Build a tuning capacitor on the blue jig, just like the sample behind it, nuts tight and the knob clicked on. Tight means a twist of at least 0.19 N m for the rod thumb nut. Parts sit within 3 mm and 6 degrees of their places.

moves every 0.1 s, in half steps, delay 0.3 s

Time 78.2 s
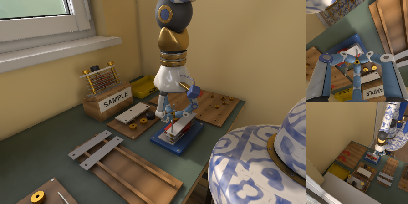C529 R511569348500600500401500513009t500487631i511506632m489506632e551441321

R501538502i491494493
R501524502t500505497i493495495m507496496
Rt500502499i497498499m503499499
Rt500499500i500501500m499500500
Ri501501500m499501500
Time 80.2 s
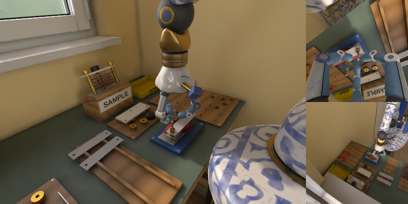C529 R513564350499600500401499513023t500480632i517510632m483510633e556440318

R583494589
R586496591
R592500593
R594506592
R592522593
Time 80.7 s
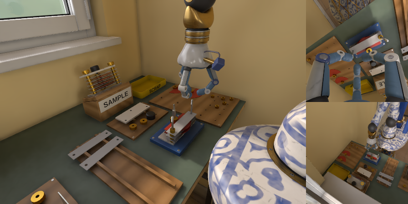C529 R534559372499600499401499513023t500480632i517510632m483510633e562439320

R584542588
R567568570
R549584550
R528584530
R514574513
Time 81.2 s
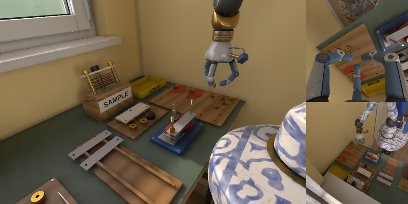C529 R556570393499600499401499513023t500480632i517510632m483510633e561444338

R505552504
R500530500
R500514500
hold
hold
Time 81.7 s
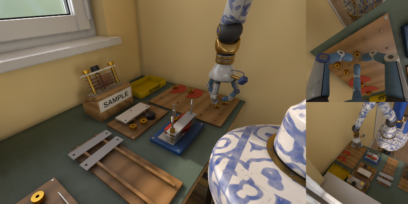C529 R559585396500600500401500513023t500480632i517510632m483510633e560453353

hold
R497512499
R497526499
R500528500
R501522502t500503500i498499500m503499500
R500514500t500505500i496498500m505497500
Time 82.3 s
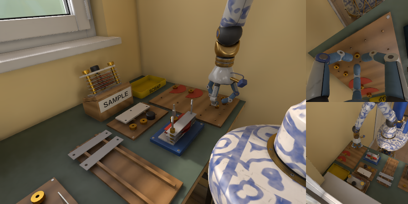C529 R559588396500600500401500513023t500480632i517510632m483510633e559454355

R500508500t500505500
Rt500504500i496498500m505497500
Rt500504500i496498500m505497500
Rt500502500i496498500m501500500
R500498500t500502498i497498497m503498497
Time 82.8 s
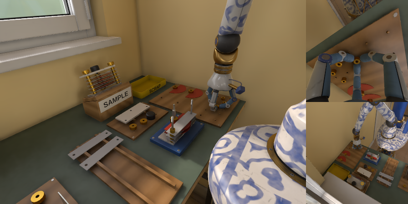C529 R559591396500600500401500513014t500485633i514508632m487507633e559456358

R501488502t500504496i493496494m508496494
R501474502t500507494i490494492m511493491e495486480
R501446502m510494492
R498422501t500506496i491495494m509495493
R489404493
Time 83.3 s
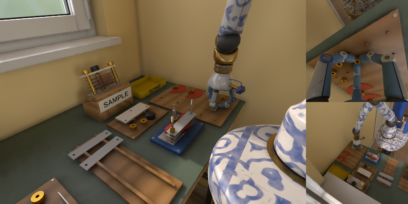C529 R559588397500600500401500514009t500487632i512507631m490506632e559455356

R476400482
R457416465i491494494
R442440450
R427464436
R416484426
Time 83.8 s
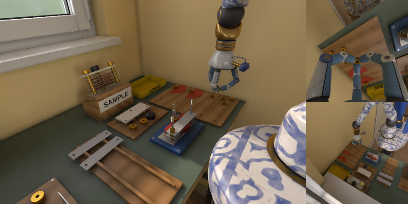C529 R555567394500600501401500513009t500487631i512507631m490506632e561444336

R421494430
R431500440
R448512454
R463522468
R480524481
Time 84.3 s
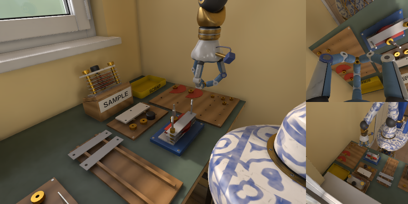C529 R533560375500600501401500513009t500487631i512507631m490506632e560440323

R493518492
R499510498
hold
hold
hold
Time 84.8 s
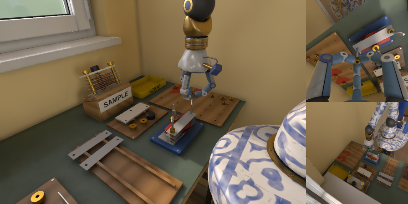C529 R528565371500600500401500513009t500487631i512507632m490506632e557441325

R501504502
R501508502
R500512500
R501516497
R500524500
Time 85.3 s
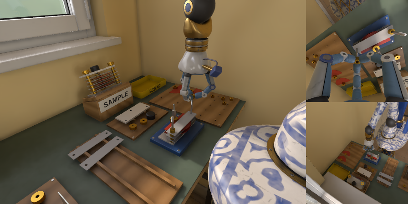C529 R528566371500600500401500513009t500487631i512507632m490506632e556441326

R498534501
R500544500
R502546499
R502538499
R500524500t500505497i493495495m507496495
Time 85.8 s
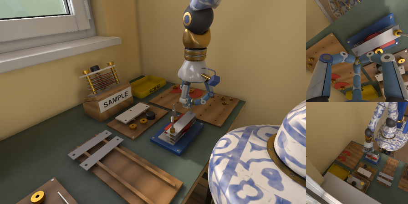C529 R528575371500600500401500513009t500487631i512507632m490506632e551444332

Rt500502499i498498498m502499498
Rt500499500i501500500m499500500
Rt500499500i501501500m499501500
R500500500t500498500i501501500m499501500
Rt500498500i502501500m498501500
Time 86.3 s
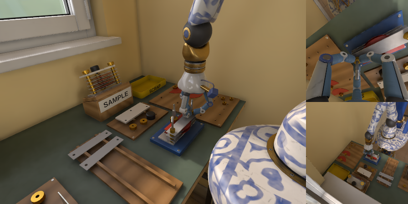C529 R528580371500600500401500513012t500486632i513507632m488506632e548446336

Rt500496500i504502500m496502500
Ri503502500m496502500
Ri502501500m497502500
Rt500499500
R500498500m499501500
R500486500t500499501
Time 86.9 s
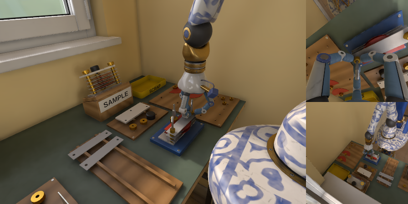C529 R528580371500600500401500513021t500481632i517510632m485509632e548446336

R500470500i500500501
R500444500
R499424503t500497500i503502501m497502501
R502424515t500495500i505503500m495503501
R505438534
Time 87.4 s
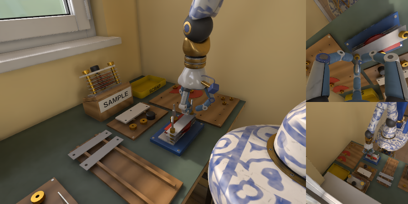C529 R528573371500600500401500513023t500480633i517510633m483510632e552443331

R511464567
R515486595
R518498612
R519498618
R523500621
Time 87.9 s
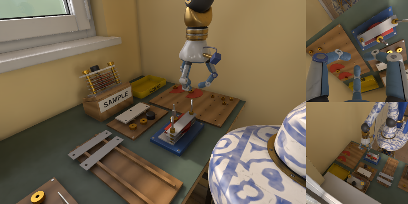C529 R531559384500600500401500513033t500475633i522513633m479513633e556442330

R525506621
R522522616503502501500
R518542609
R514566589
R512582565
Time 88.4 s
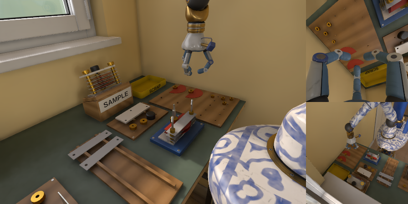C529 R537562419500600499401500514034t500475633i522513633m478513633e552453351

R507580537
R504566516
R500548504
R498532501
hold
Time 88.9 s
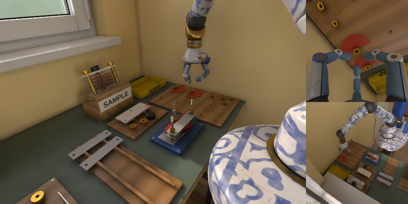C529 R540581431500600500401500514034t500475633i522513633m478513633e550468367

R500504500
hold
hold
R501512497
R501524497
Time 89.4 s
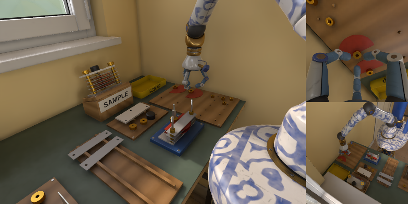C529 R540584432500600500401500514034t500475633i522513633m478513633e550470369

R500526500
R498524501t500504500i497498500m503498500
R500518500t500506500i495497500m505497500
R500510500t500506500
Ri495497500m505497500
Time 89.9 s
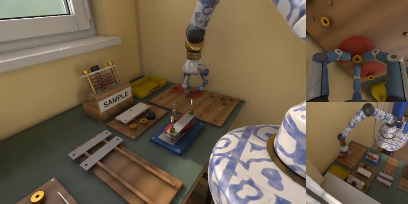C529 R540590431500600500401500514030t500477633i521512633m480512633e550473371

R500500500t500503500i495497500m505497500
Rt500498500i495497500m505497500
Rt500501498i496498497m504498496
Rt500505496i493496494m508496493
Rt500508495i490495492m511495491
Rm510495493
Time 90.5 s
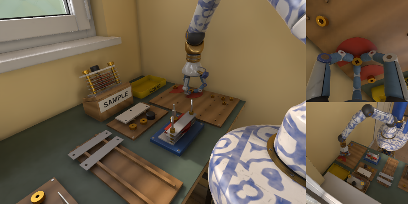C529 R540591432500600500401500514020t500480633i516508633m485508634e550473372

R500496500
R500486500
R499470498e495484487
R499442498
R496416493
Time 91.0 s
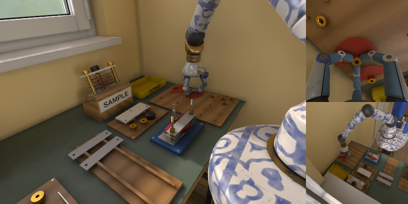C529 R540590432500600500401500514018t500482631i515508632m485508632e550473371

R494398481
R485398462
R473416437
R465438414
R459464396
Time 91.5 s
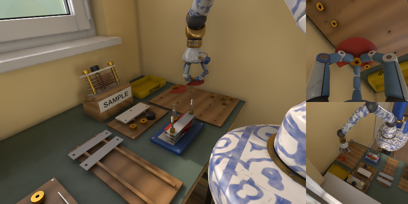C529 R538570428499600501401499514018t500482631i515508632m485508632e551460360

R457486389
R456498387497498499500
R456502387
R455502385
R456500382
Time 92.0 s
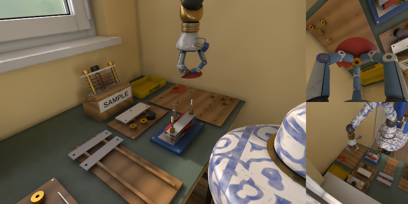C529 R527559400500600501401499514018t500482631i515508632m485508632e551447339

R462498393
R469500409
R477512431
R483522450
R490524474
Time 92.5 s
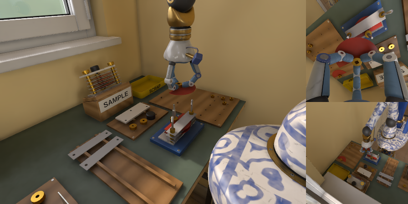C529 R516559371500600501401500514018t500482631i515508632m485508632e554441324

R496522489
R500514496
hold
hold
hold
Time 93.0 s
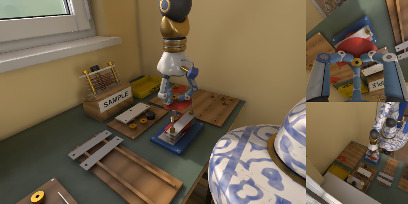C529 R513565364500600500401500514018t500482631i515508632m485508632e551442324

R499504503
R499508503
R500512500
R502516499
R501524502
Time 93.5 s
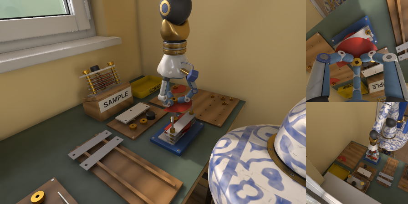C529 R513566364500600500401500513018t500482631i515508632m485508632e551442325

R501534502
R500542500
R500542500
R498532501500502500500
R500520500t500505498i493496496m507496496
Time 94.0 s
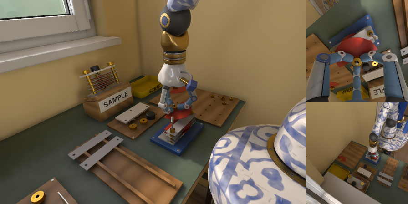C529 R513574364500600500401500514018t500482631i515508632m485508632e546445329

Rt500502499i497499499m502499499
Rt500499500i501500500m499500500
Rt500499500i501501500m499501500
Rt500498499i501501499m499501499
Rt500498499i502501499m498501499
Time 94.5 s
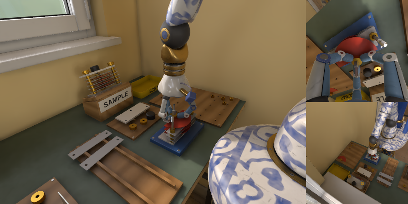C529 R513579364500600500401500514020t500481632i516508632m484508632e542447332

Rt500495500i504502500m496503500
Rt500496501i504503501
Rt500498501m497502501
hold
R500498500m499501500
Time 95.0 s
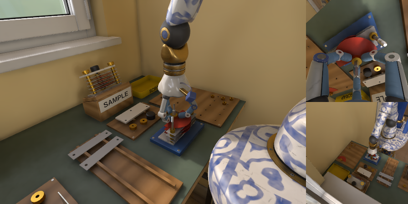C529 R513579364500600500401500514029t500476632i520511632m481511632e543447332

R500484500
R500466500
R500442500
R494424497t500497500i502502500m498501500
R475430489500506500500t500492500i507504500m493504500
R451450479499512498500
